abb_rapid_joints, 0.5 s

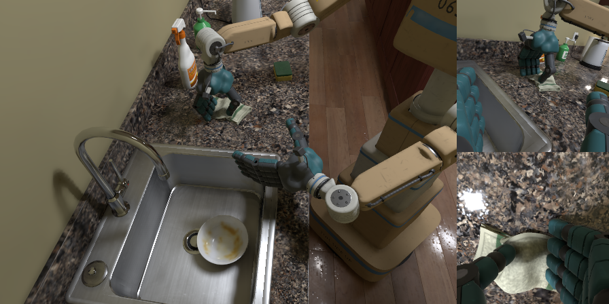R joints 32 35 63 -148 97 -136, 570 -473 903, 1 0 -100, 64 -77 0, 47, tips 0 -40 180, 43 33 184, 14 33 184, -14 33 184, -43 33 184. L joints 48 -4 26 91 -74 -5, 595 -167 989, 0 -99 -11, -97 -2 23, 156, tips 0 97 180, 43 -93 183, 14 -93 183, -14 -93 183, -43 -93 183. Torso joints 636. Camera 974 258 1650, -32 -56 -77, -81 58 -8
T_ROB_R: MoveAbsJ [32.1,34.5,62.8,-148.1,97.2,-135.9], vmax, fine, tool0;
T_ROB_R: g_MoveTo 46.9;
T_ROB_R: Set_thumb [0.0,-39.9,179.6];
T_ROB_R: Set_index [42.7,32.8,183.6];
T_ROB_R: Set_middle [14.2,32.8,183.6];
T_ROB_R: Set_ring [-14.2,32.8,183.6];
T_ROB_R: Set_little [-42.7,32.8,183.6];
T_ROB_L: MoveAbsJ [47.7,-4.3,26.4,91.2,-74.0,-4.9], vmax, fine, tool0;
T_ROB_L: g_MoveTo 156.4;
T_ROB_L: Set_thumb [0.0,96.6,180.2];
T_ROB_L: Set_index [42.7,-93.4,183.4];
T_ROB_L: Set_middle [14.2,-93.4,183.4];
T_ROB_L: Set_ring [-14.2,-93.4,183.4];
T_ROB_L: Set_little [-42.7,-93.4,183.4];
Set_torso [635.6];

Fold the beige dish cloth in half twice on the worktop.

T_ROB_R: MoveAbsJ [31.2,34.3,64.0,-148.1,97.3,-135.7], vmax, fine, tool0;
T_ROB_R: g_MoveTo 48.9;
T_ROB_R: Set_thumb [0.0,-40.4,180.0];
T_ROB_R: Set_index [42.7,36.2,183.5];
T_ROB_R: Set_middle [14.2,36.2,183.5];
T_ROB_R: Set_ring [-14.2,36.2,183.5];
T_ROB_R: Set_little [-42.7,36.2,183.5];
T_ROB_L: MoveAbsJ [47.8,-4.4,26.3,91.2,-73.9,-5.0], vmax, fine, tool0;
